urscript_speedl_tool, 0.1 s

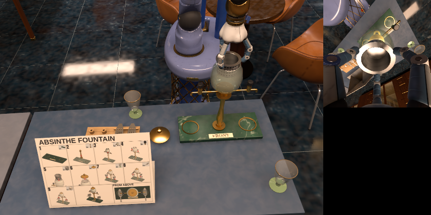R 214 642 823, 0 100 0, 34 0 -94, 87, tips 0 -54 146, 43 24 146, -45 26 147. Base. Camera 1065, -4 74 68, 100 5 0

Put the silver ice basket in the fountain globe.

speedl(in_tool([0.000, 0.000, 0.000, 0.00, 0.00, 0.00]), a=5)
rq_move(125)
set_thumb([0.000, 0.000, 0.000])
set_index([0.000, 0.000, 0.000])
set_middle([-0.004, -0.012, 0.000])
set_base([0.000, 0.000, 0.00])
